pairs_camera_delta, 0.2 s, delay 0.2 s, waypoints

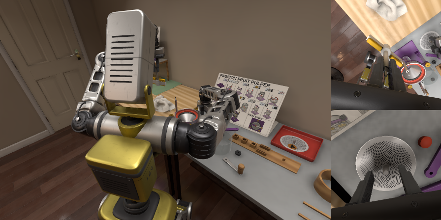R 267 56 1113, 10 84 53, 46 44 -77, 48. L -53 -236 963, 10 84 54, 98 -1 -18, 11. Base. Camera 704, -10 -84 -54

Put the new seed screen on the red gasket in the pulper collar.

R: position x=+2 y=+15 z=+10 rotation rx=+0.3 ry=+0.3 rz=-0.2 | L: position x=+0 y=+0 z=-1 grip=-11 | base forward=+0 left=+0 turn_left=+0.0
